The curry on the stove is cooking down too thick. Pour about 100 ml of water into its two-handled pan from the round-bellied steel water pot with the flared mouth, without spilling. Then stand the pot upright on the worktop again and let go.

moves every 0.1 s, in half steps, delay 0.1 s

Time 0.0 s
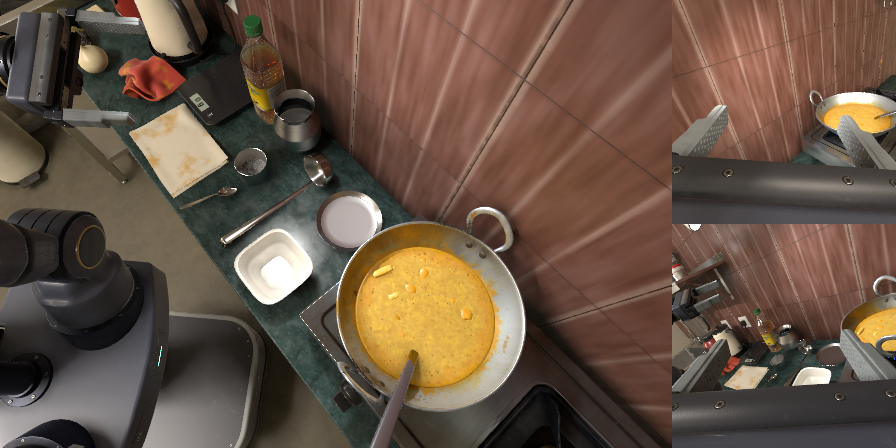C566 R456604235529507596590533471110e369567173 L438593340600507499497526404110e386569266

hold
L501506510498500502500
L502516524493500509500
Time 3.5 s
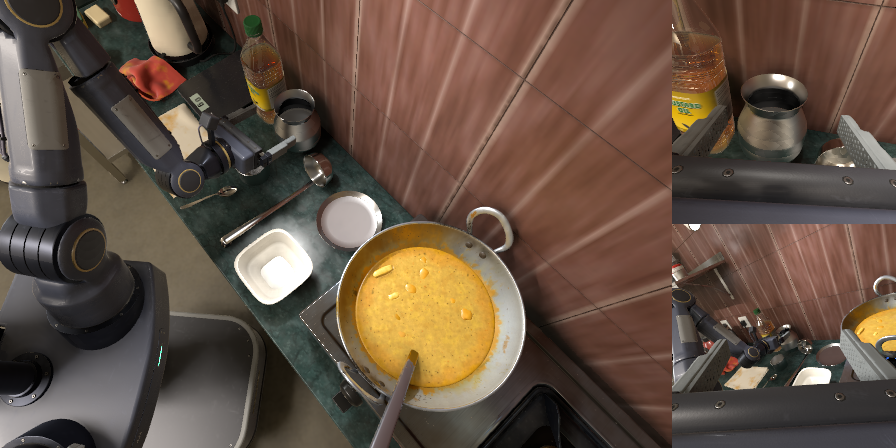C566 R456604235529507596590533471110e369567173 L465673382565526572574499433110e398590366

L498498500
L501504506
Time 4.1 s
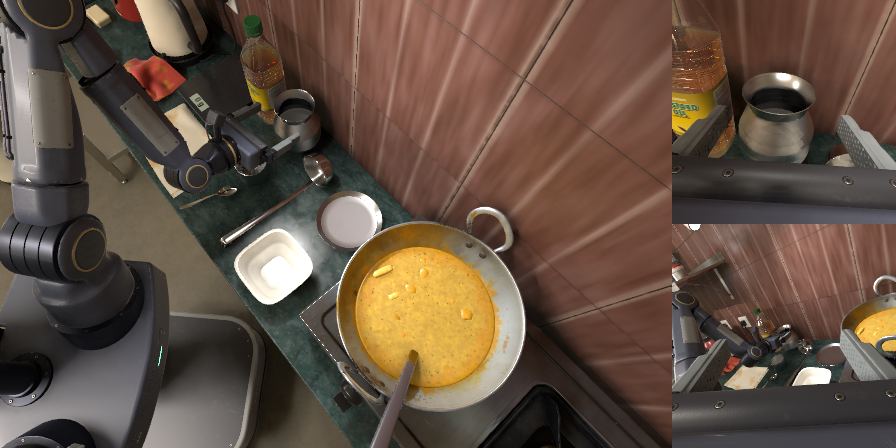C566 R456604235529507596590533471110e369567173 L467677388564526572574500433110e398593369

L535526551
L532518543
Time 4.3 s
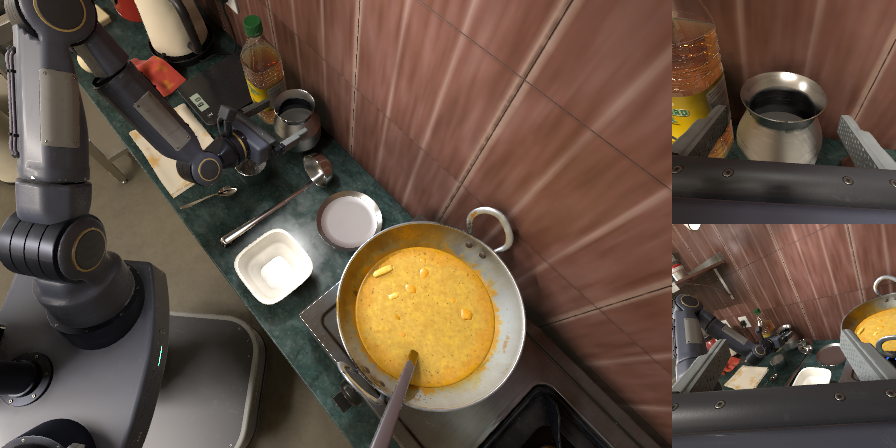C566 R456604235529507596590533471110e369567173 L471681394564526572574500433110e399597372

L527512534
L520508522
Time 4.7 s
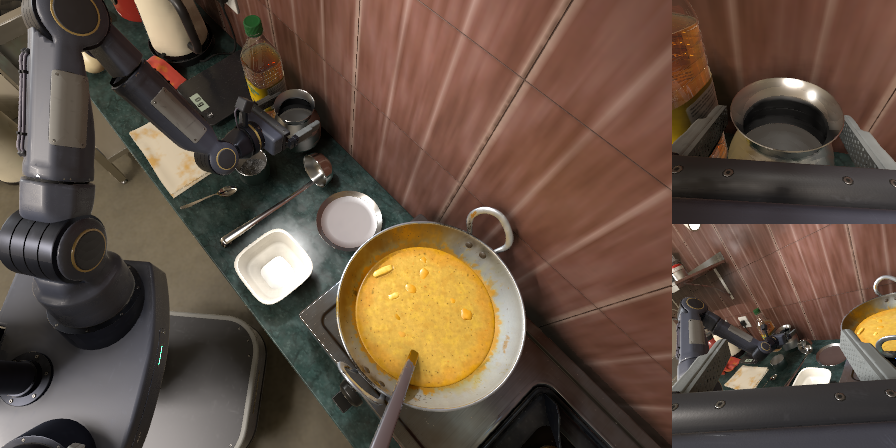C566 R456604235529507596590533471110e369567173 L477684401565526572574500433110e401601374

hold
hold
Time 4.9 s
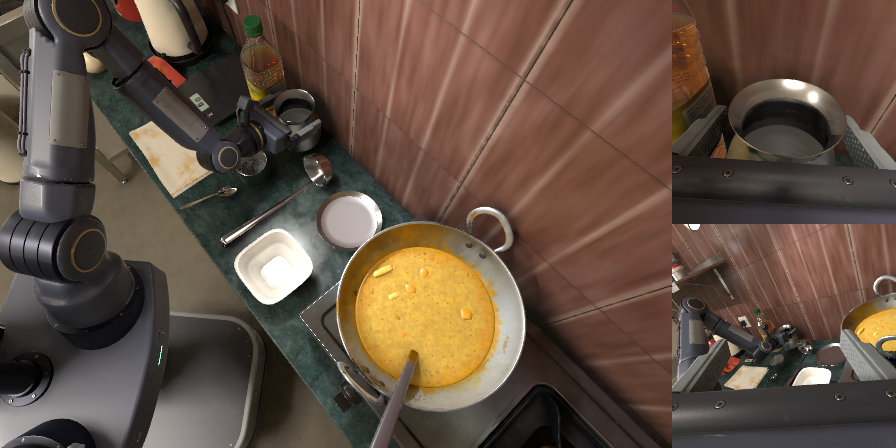C566 R456604235529507596590533471110e369567173 L477684401565526572574500433110e401602375

hold
hold
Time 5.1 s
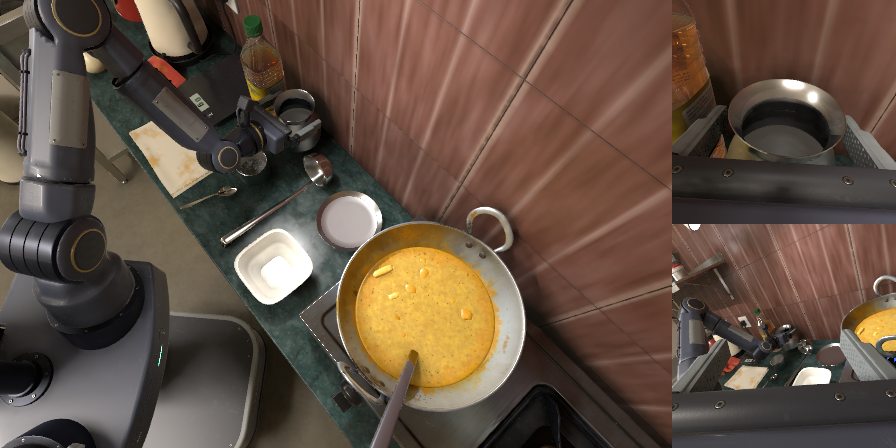C566 R456604235529507596590533471110e369567173 L477684401565526572574500433110e401602375

hold
L496496498
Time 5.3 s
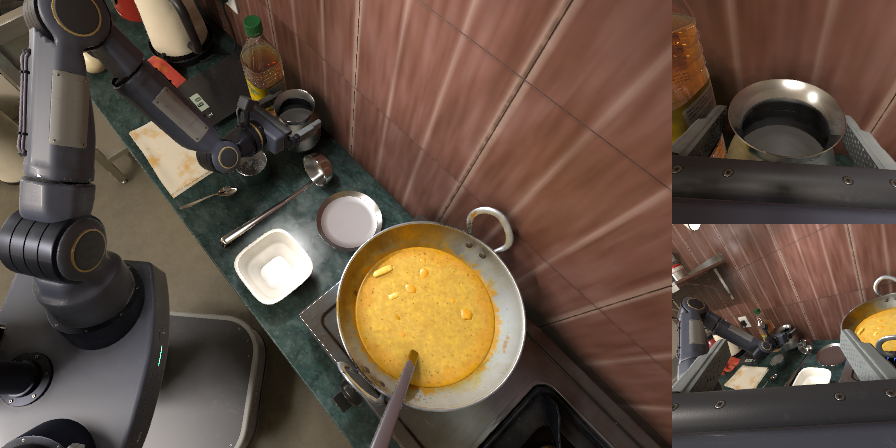C566 R456604235529507596590533471110e369567173 L477684401565527572574500433110e401602375

hold
hold
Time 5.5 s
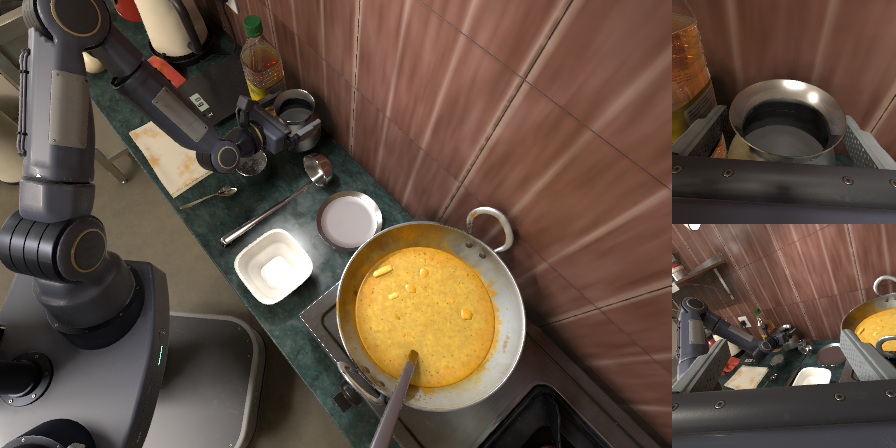C566 R456604235529507596590533471110e369567173 L477684401565526572574500433110e401602374

hold
L500498498500500500460
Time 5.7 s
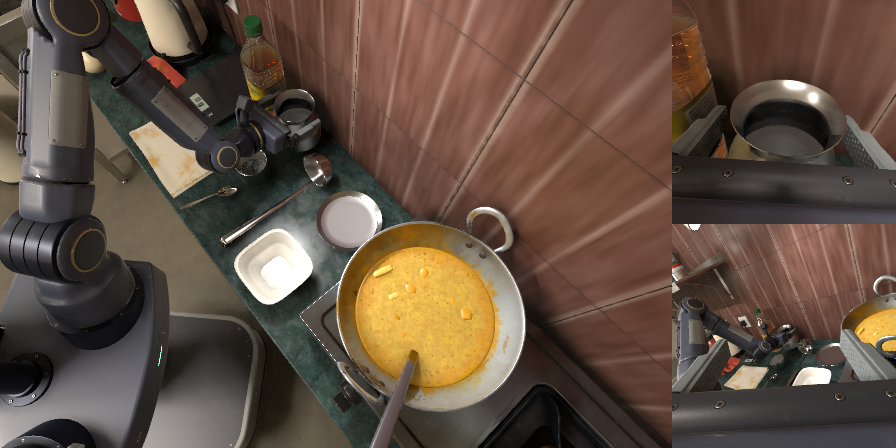C566 R456604235529507596590533471110e369567173 L477684401565526572574500433110e401602374

L500498498500500500460
L498498498500500500460
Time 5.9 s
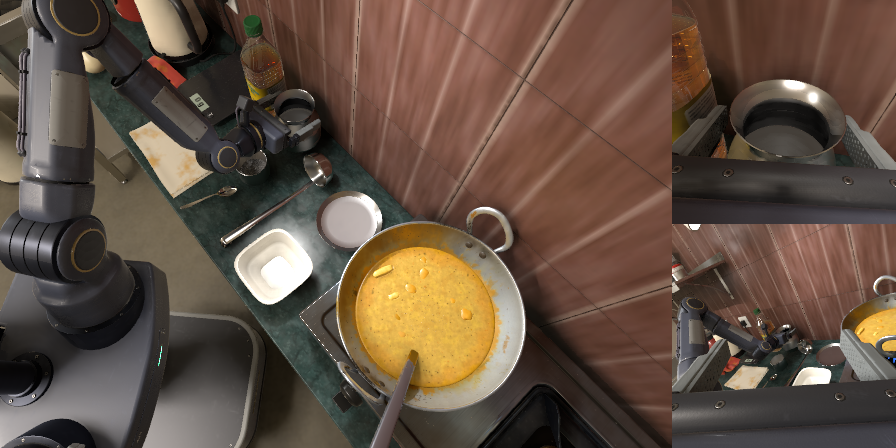C566 R456604235529507596590533471110e369567173 L477684401565527572574500433110e401602374

hold
L498498498502500500460
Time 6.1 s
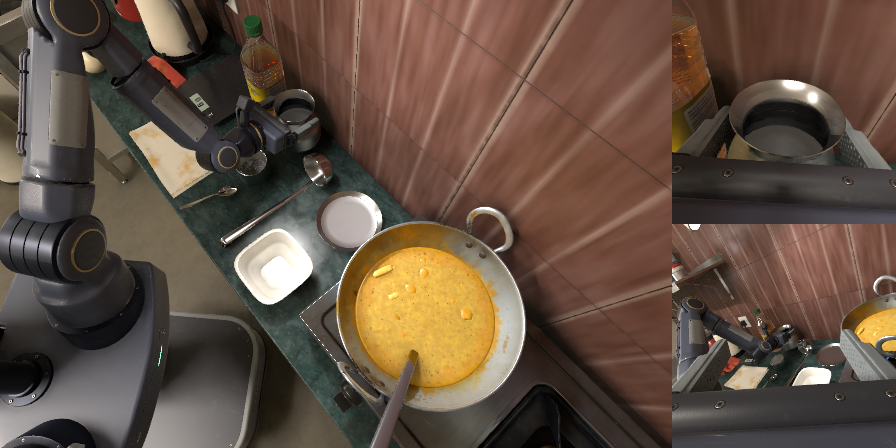C566 R456604235529507596590533471110e369567173 L477684401564527572574500433098e401601374

L498500500500500500490
L498500498498500500490
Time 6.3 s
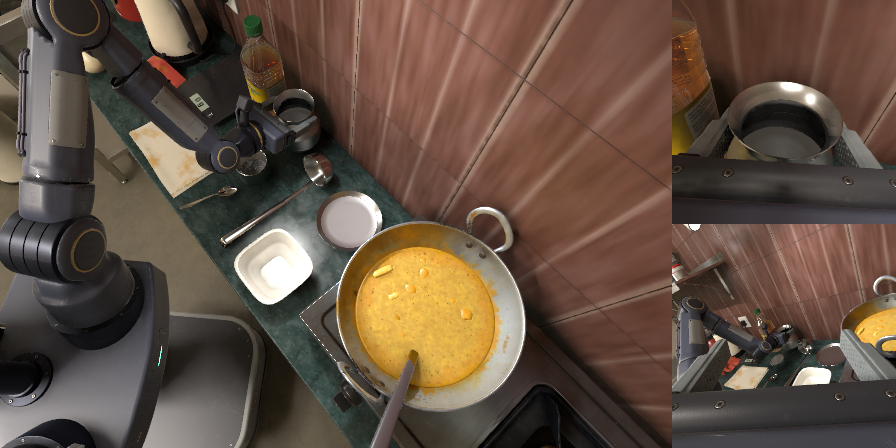C566 R456604235529507596590533471110e369567173 L477683401565526572574500433087e401601374

L498492498498500500490
L498478498500500500490
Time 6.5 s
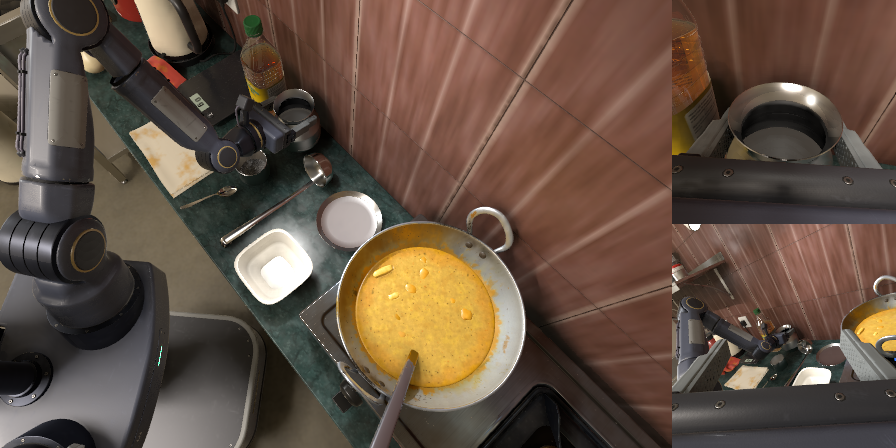C566 R456604235529507596590533471110e369567173 L477683401565526572574500433086e401601374

L498456496
L497434490
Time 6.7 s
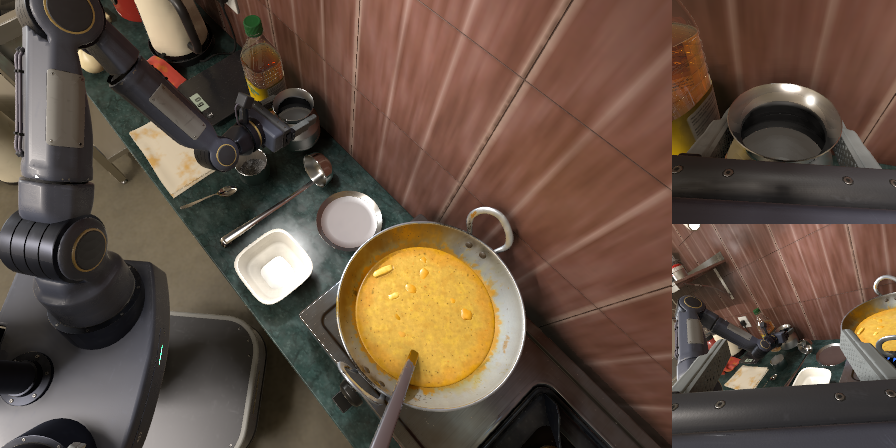C566 R456604235529507596590533471110e369567173 L477681401565527571574500433086e400599373

L494420482
L494418478
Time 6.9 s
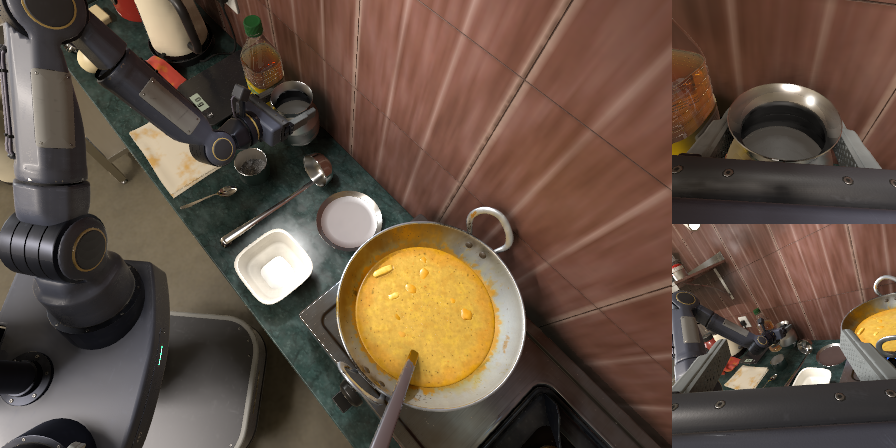C566 R456604235529507596590533471110e369567173 L477674400565527571574500433086e399593369

L492428475
L492442475
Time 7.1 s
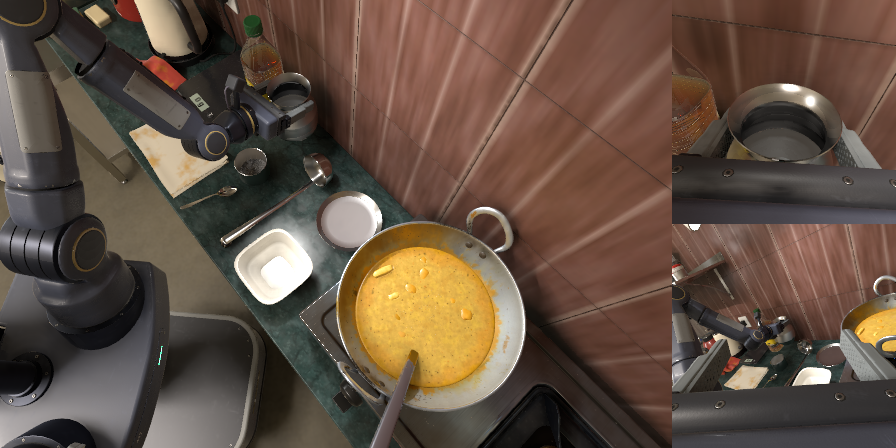C566 R456604235529507596590533471110e369567173 L476665397565527571574500433085e397585362

L494460480
L497476488
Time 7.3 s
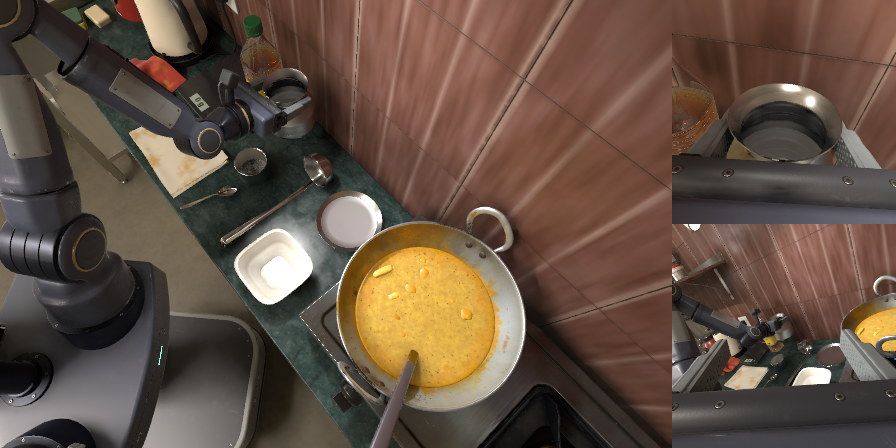C566 R456604235529507596590533471110e369567173 L475660395565527572574500433085e396579356

hold
hold
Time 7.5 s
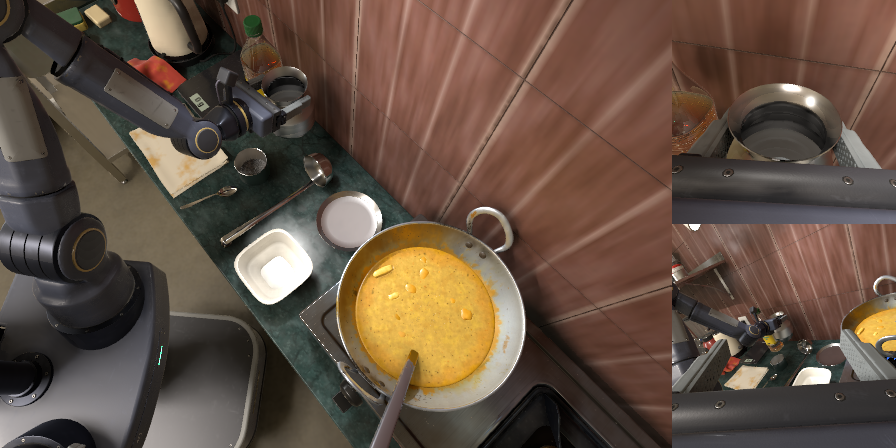C566 R456604235529507596590533471110e369567173 L476659394565526572574500433085e395577353

hold
hold
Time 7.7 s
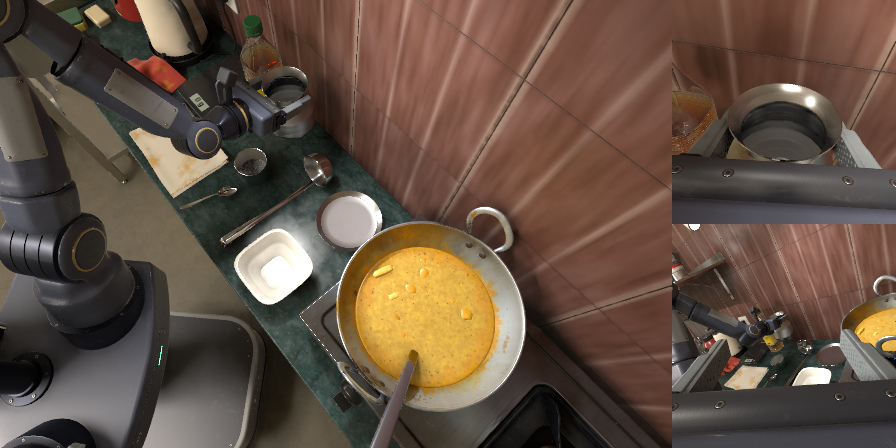C566 R456604235529507596590533471110e369567173 L476659394565526572574500433085e395577353

L498490496
L499484492
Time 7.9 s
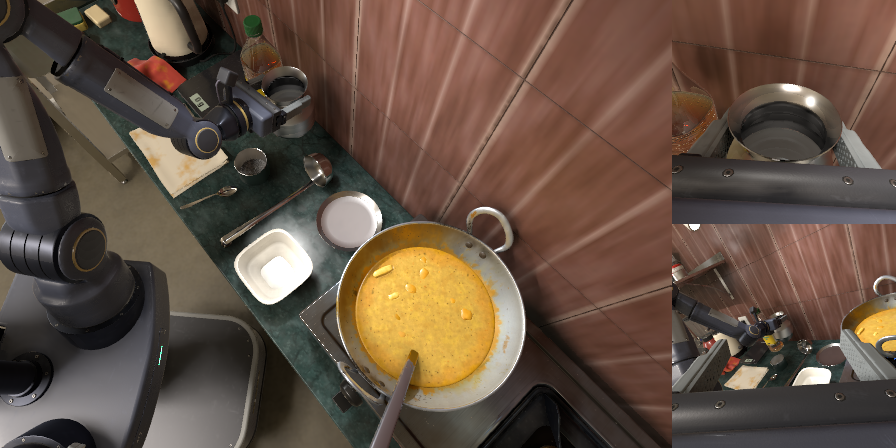C566 R456604235529507596590533471110e369567173 L476659394565526572574500433085e395577353

L501468484
L504452474500502500500
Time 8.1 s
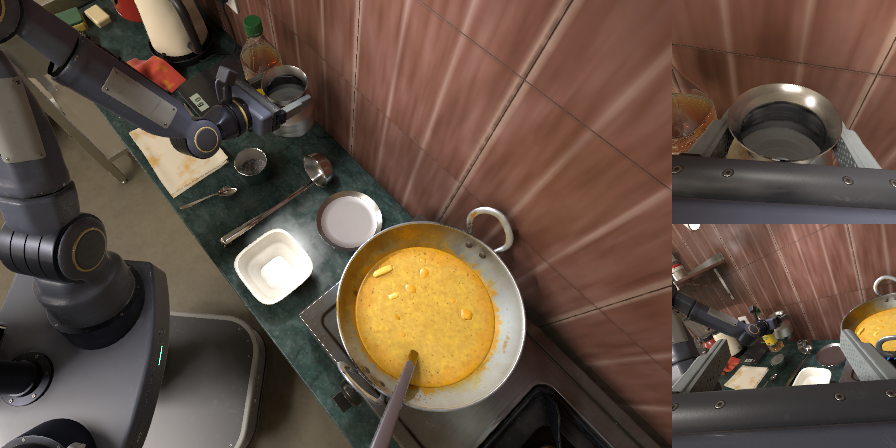C566 R456604235529507596590533471110e369567173 L476657393565526572574500433085e395576352

L511432461502504500500
L517418448502506500500
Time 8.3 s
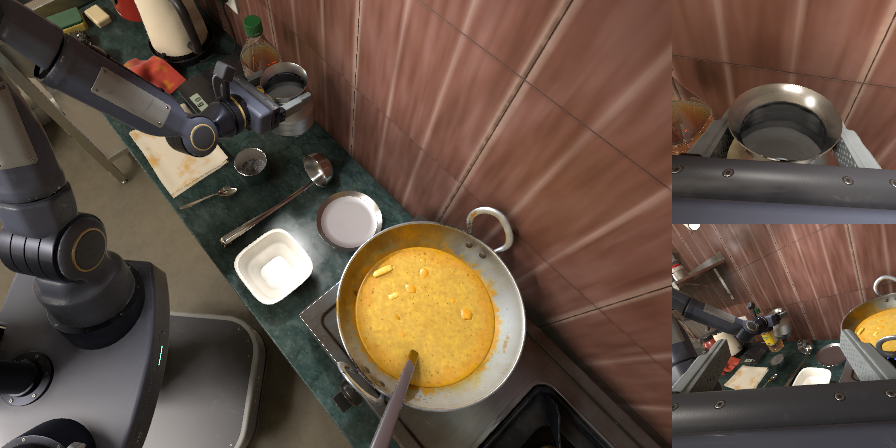C566 R456604235529507596590533471110e369567173 L476653391565527571574500433085e394573346

L524412436502510498500
L532414427502514498500
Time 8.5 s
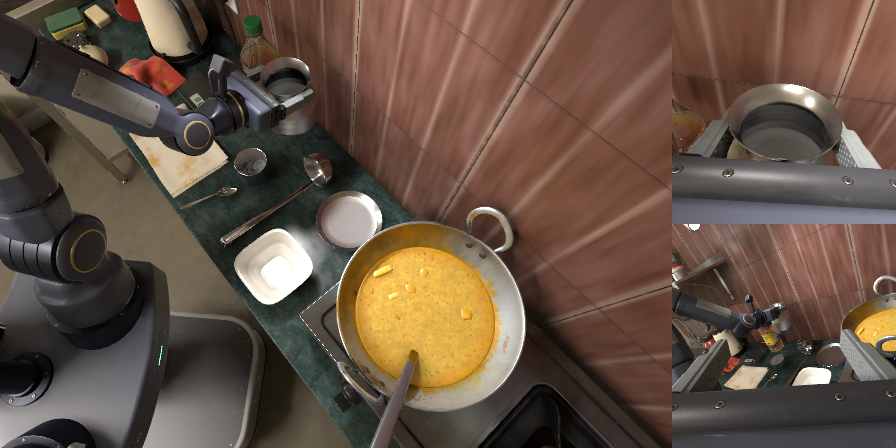C566 R456604235529507596590533471110e369567173 L479643384567527569572500430085e392567336

L537422420500516500500
L543430416500516500500e477484424
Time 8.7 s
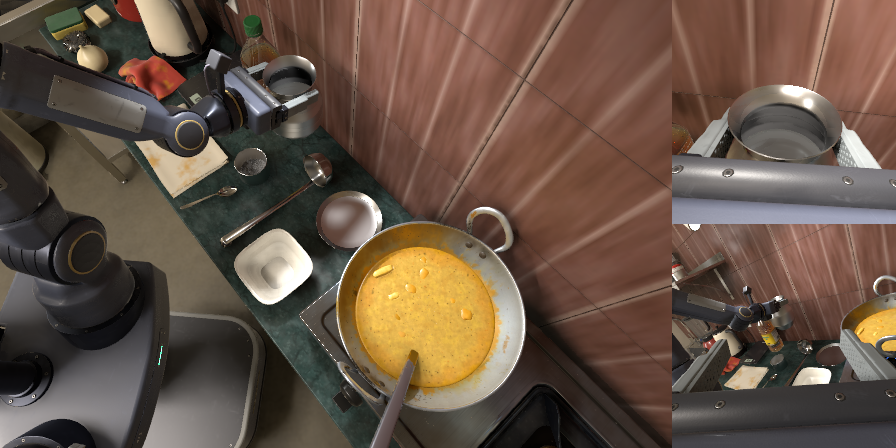C566 R456604235529507596590533471110e369567173 L483634376571526566568500427085e389564325

L548438411500518500500e485490441
L550448411502520500500e490494459
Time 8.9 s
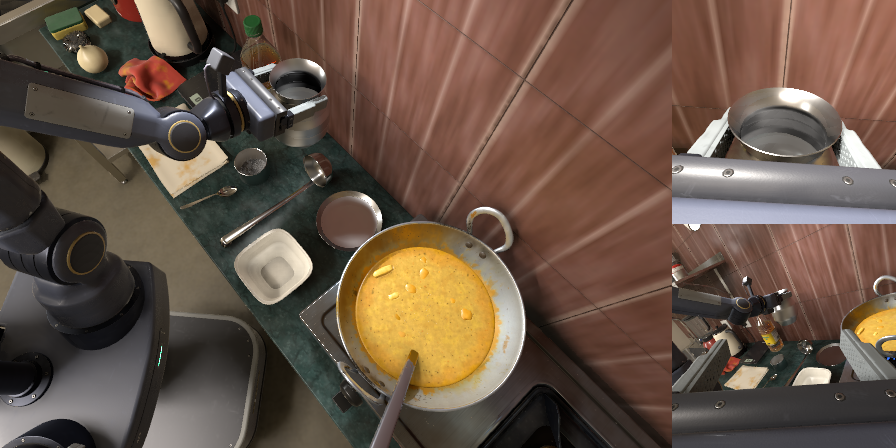C566 R456604235529507596590533471110e369567173 L486629369574526562564500424085e386562317

L554456409502520500500e498498474
L554464407504520502500e507500485
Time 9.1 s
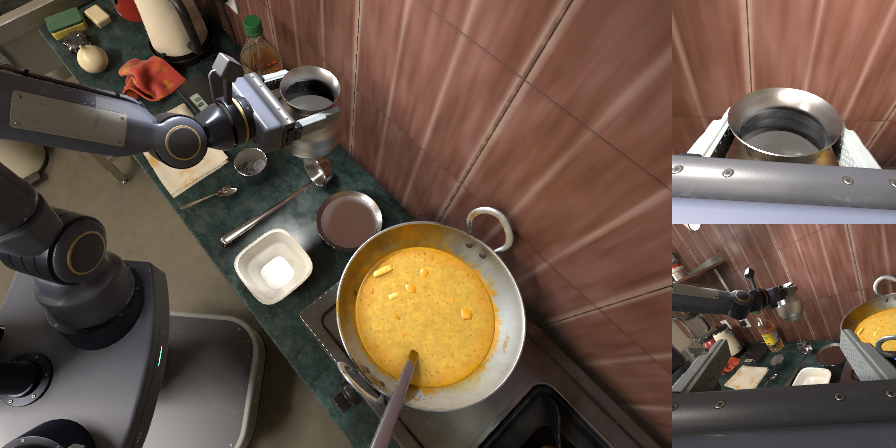C566 R456604235529507596590533471110e369566173 L494622357579526555557500418085e385561312

L556468409508520503500e515500489
L558470408513520507500e526498480
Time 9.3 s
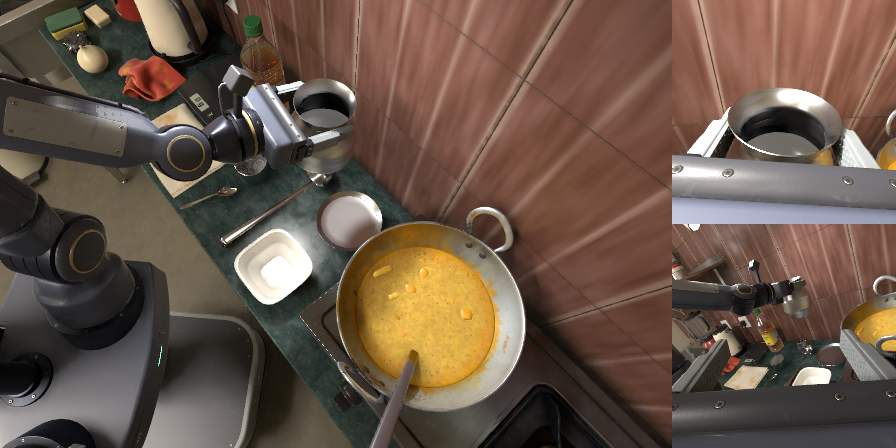C566 R456604235529507596590533471110e369567173 L500619347583526550551502414085e386561311

L558472408521518510500e535498447
L558476408527516512500e542502408
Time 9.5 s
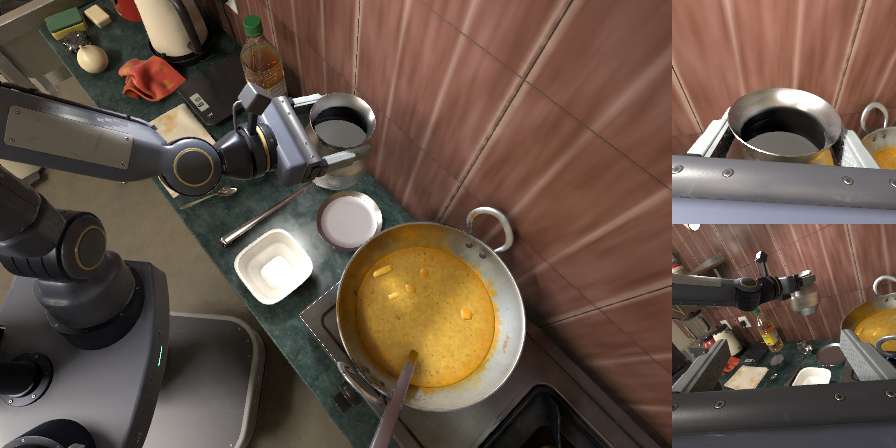C566 R456604235529507596590533471110e369567173 L506616337585526546545509411085e388561309

L558484408529514513500
L558488410531512513500
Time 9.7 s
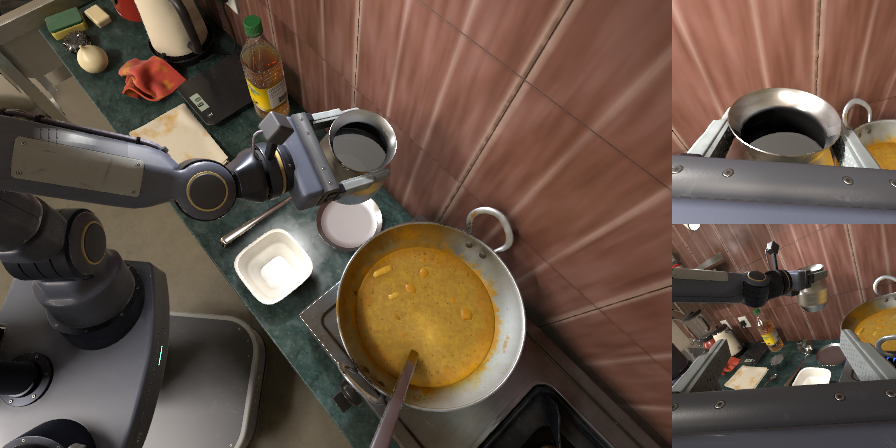C566 R456604235529507596590533471110e369567173 L513614327586525544540520410085e393561299

L557494415533508513500
L555502417533504513500
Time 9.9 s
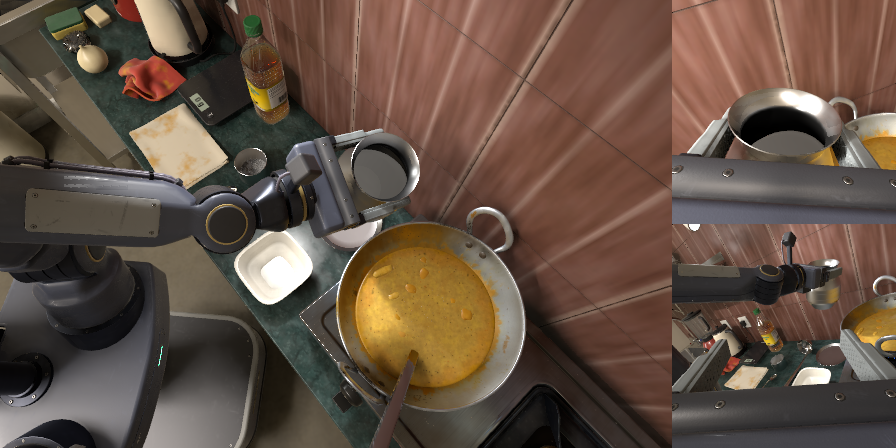C566 R456604235529507596590533471110e368567173 L520614318587525543535533412085e398563285

L553522421533502513500
L548542427533502513500
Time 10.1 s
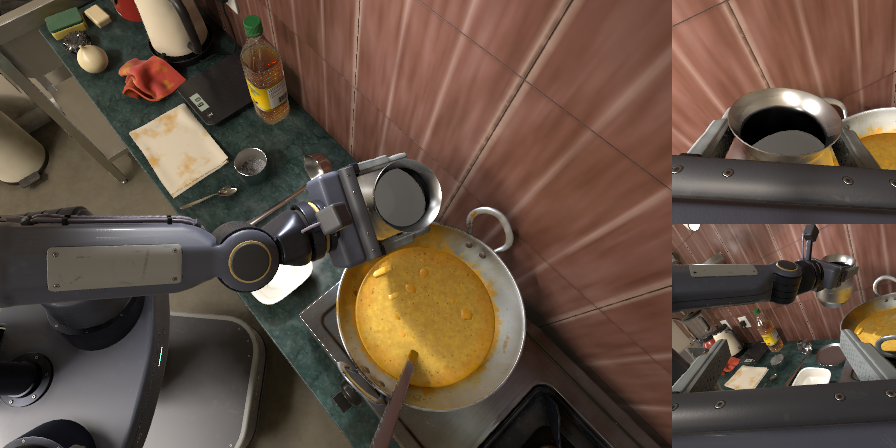C566 R456604235529507596590533471110e368567173 L526615308586523545532545416085e404569270

L539548444535500513500
L528538457535500513500
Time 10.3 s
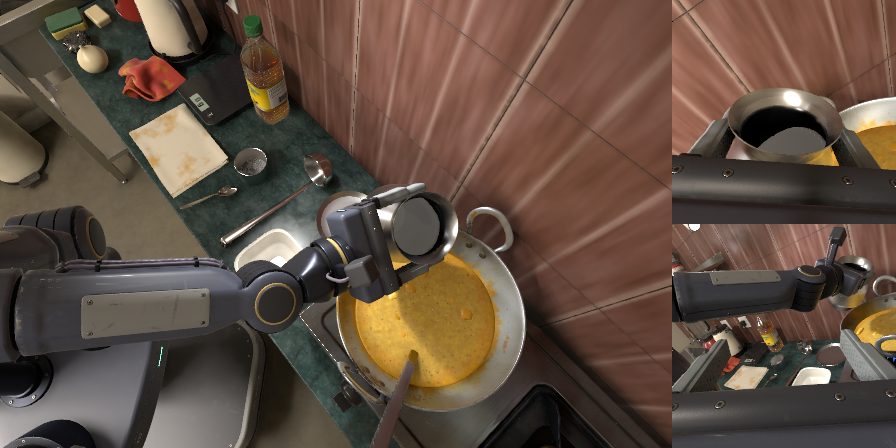C566 R456604235529507596590533471110e368567173 L531621301585522548529556423085e410574262

L516526474533502513500
L509518485533502513500
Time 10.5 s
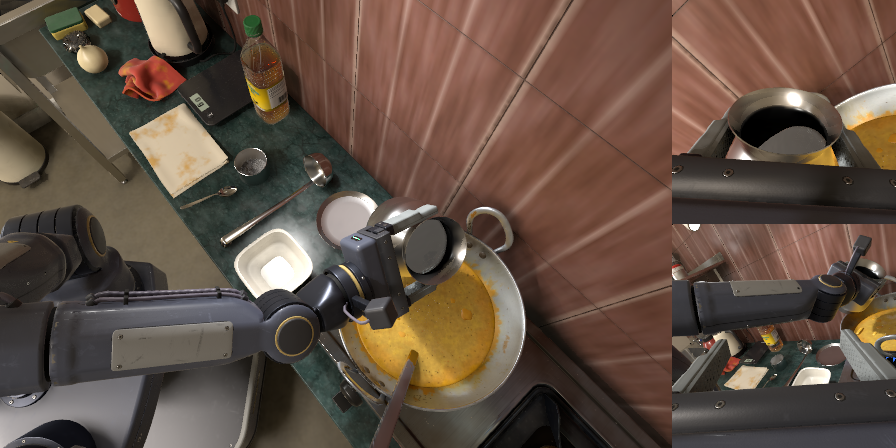C566 R456604234529507596590533471110e368567173 L534625297584519551526567431085e414579257

L503518494535500513500
L502518496535500513500
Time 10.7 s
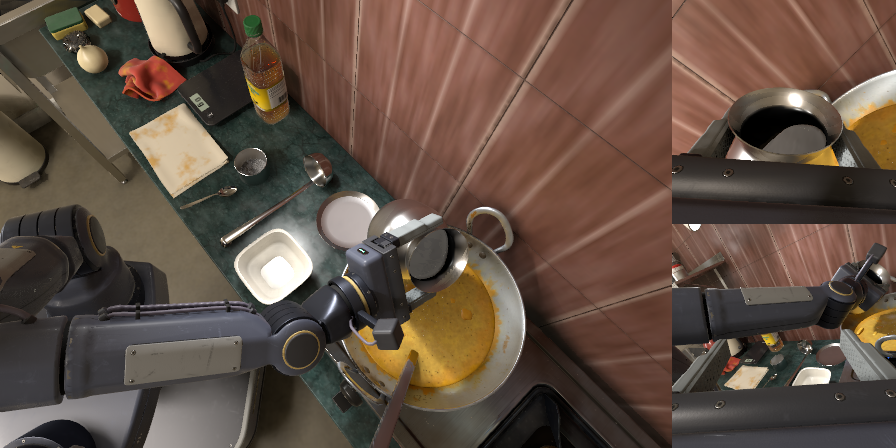C566 R456604235529507596590533471110e368567173 L535627295583517553523576440085e416582254

L500508498529500511500
L498498498525500510500
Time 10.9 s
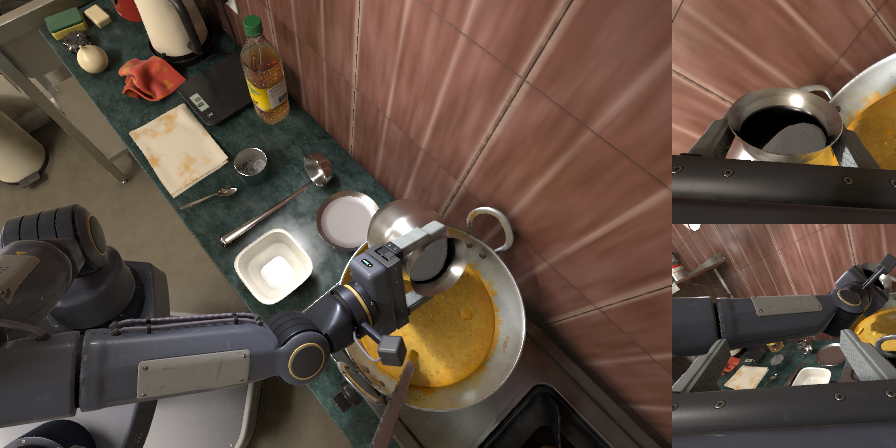C566 R456604235529507596590533471110e368567173 L536629295583515554520582447085e418585251

L498494498519500506500
L498492498514500505500
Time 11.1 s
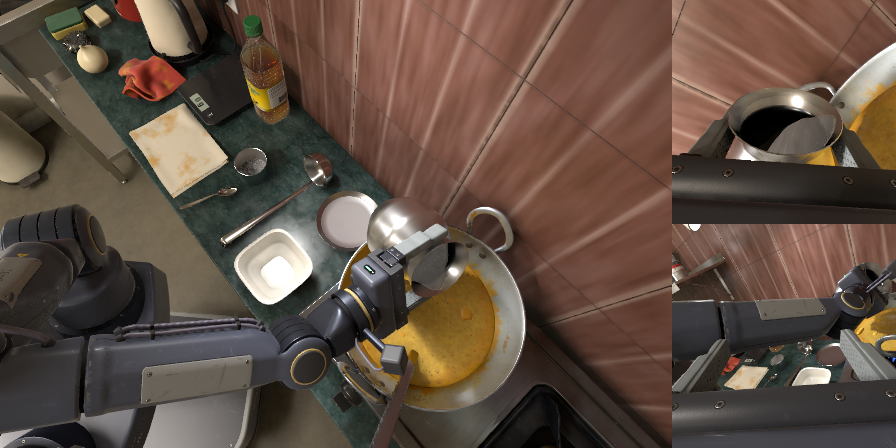C566 R456604235529507596590533471110e368567173 L536629294582512556516588456085e419586250

L498492500512500505500
L498492500510502505500
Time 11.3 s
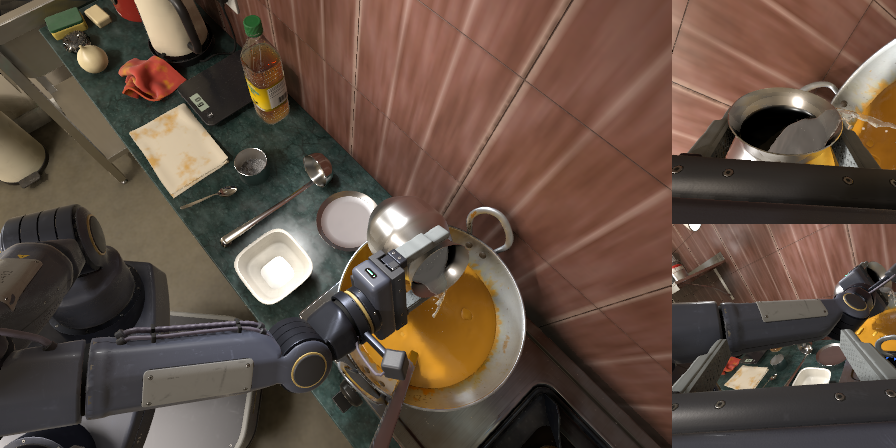C566 R456604234529507596590533471110e368567173 L536629294582511556515591460085e419587250

L498494500508502503500
L498494500506500501500
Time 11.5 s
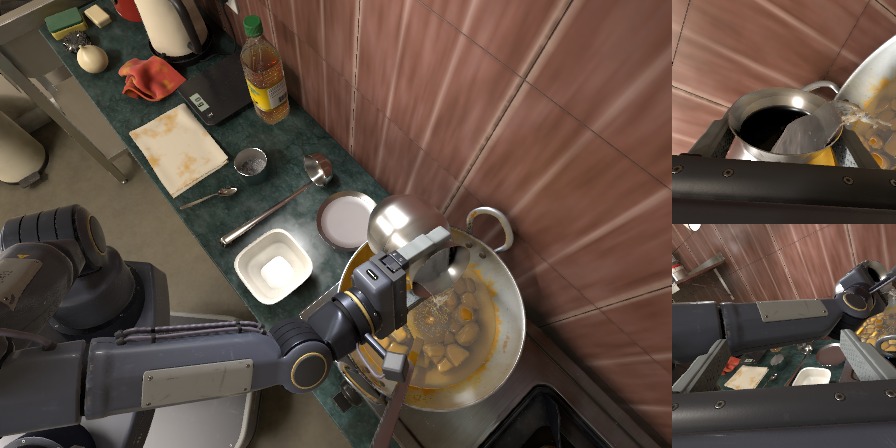C566 R456604235529507596590533471110e368567173 L536628294582511556513592463085e419587250

L498494500506498501500
L498496500506500501500
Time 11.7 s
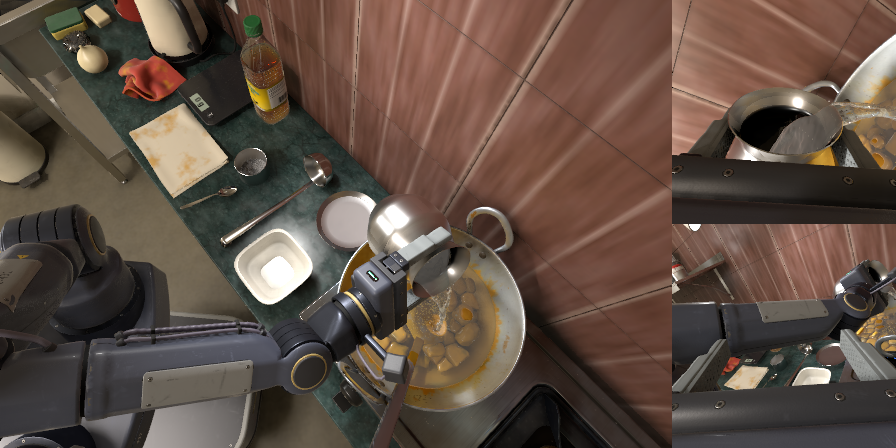C566 R456604235529507596590533471110e368567173 L536628294582510556513592464085e419587249

L498496500506500501500
hold
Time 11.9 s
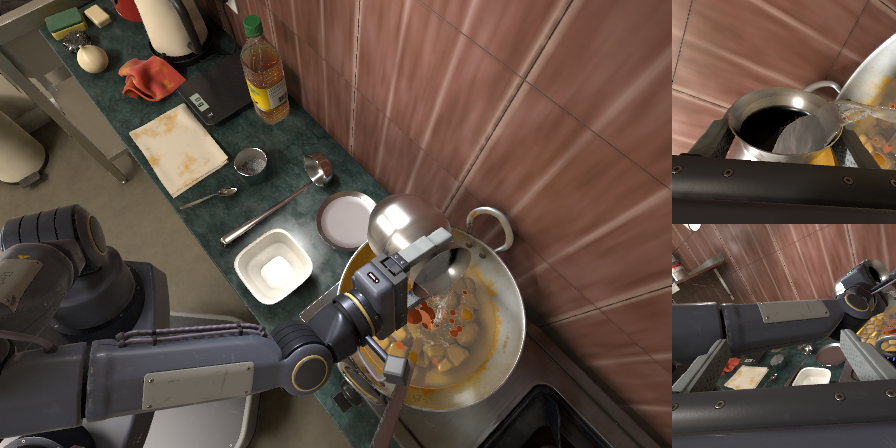C566 R456604234529507596590533471110e368567173 L536628293582510557513593466085e419587249

L498494502504500502500
L498496502
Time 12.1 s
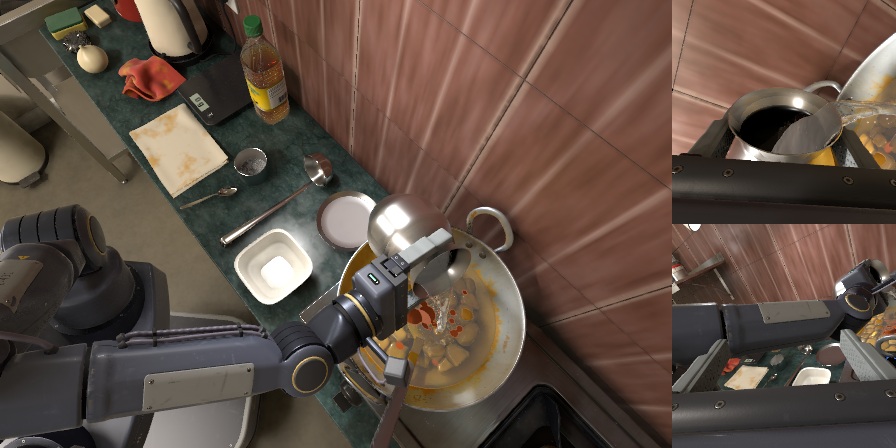C566 R456604234529507596590533471110e368567173 L536628293582509557513593467085e419587249

L498496502504500502500
L498496500506500501500
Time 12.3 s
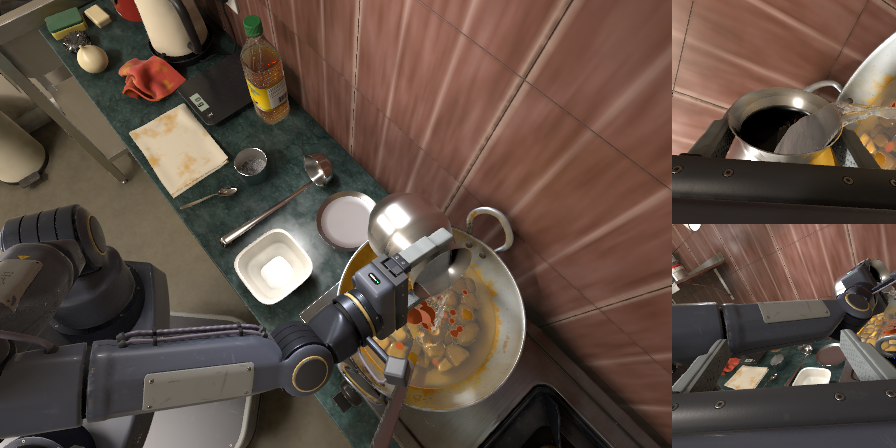C566 R456604235529507596590533471110e368567173 L536628293582509557512594467085e419587249

hold
L496496500504500502500
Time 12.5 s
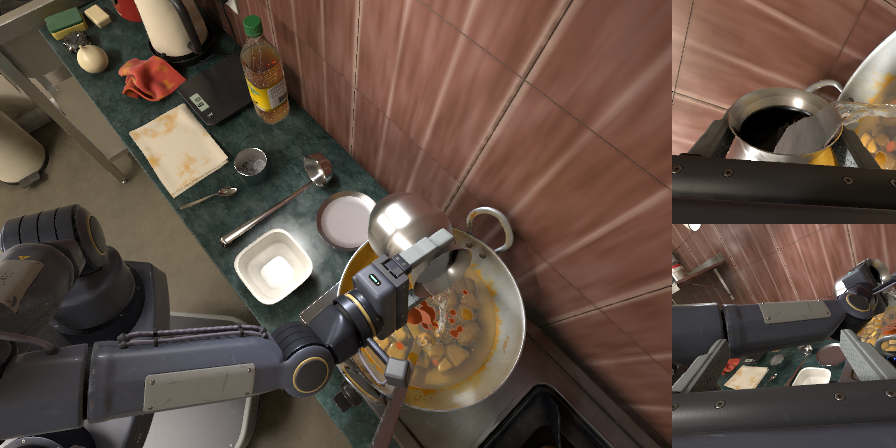C566 R456604235529507596590533471110e368567173 L536628293582509557512594469085e419588249

hold
L498496502504500502500
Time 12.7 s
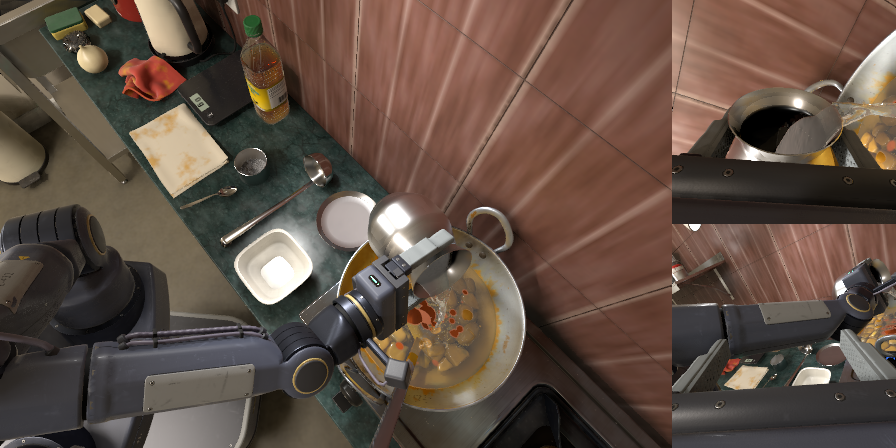C566 R456604234529507596590533471110e368567173 L536628293582509557511595470085e419588249

L498496502
hold
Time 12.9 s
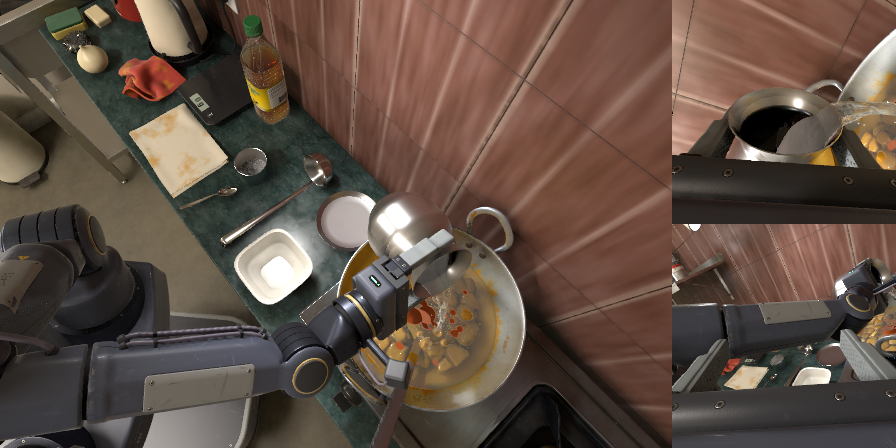C566 R456604235529507596590533471110e368567173 L536628293581509557511595470085e419588249

L496498502500500500500
L496498504494500499500e503494508
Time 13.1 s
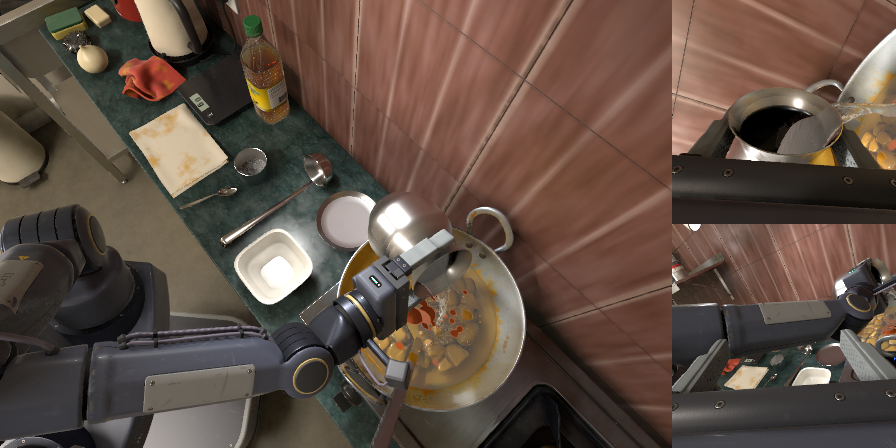C566 R456604234529507596590533471110e368567173 L536628293581509557511595470085e419588249

L497502506485500493500e501492510
L495504509479500492500
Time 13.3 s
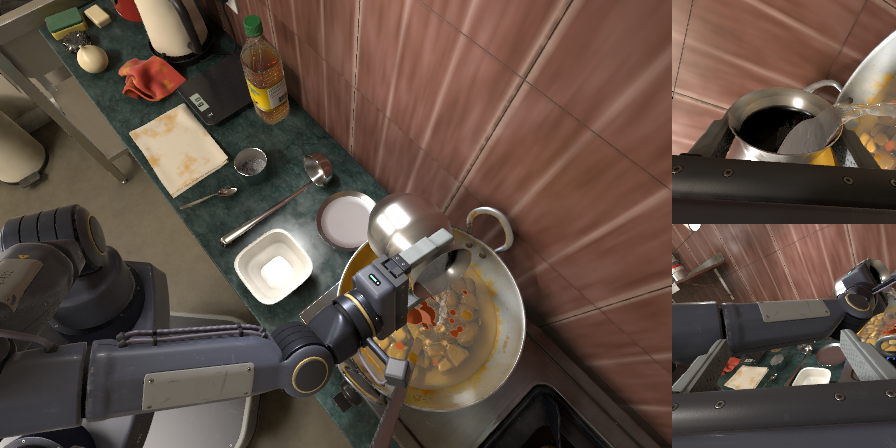C566 R456604234529507596590533471110e368567173 L536628293582510557511594468085e419587249

L495502509473500488500
L495496509471500489500
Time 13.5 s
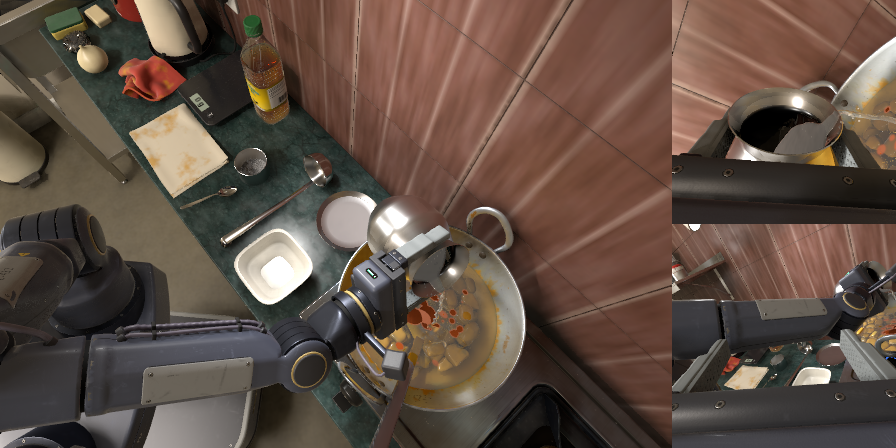C566 R456604234529507596590533471110e368567173 L536629294582512556515589458085e419586251

L495490509473500488500
L495482509475500490500
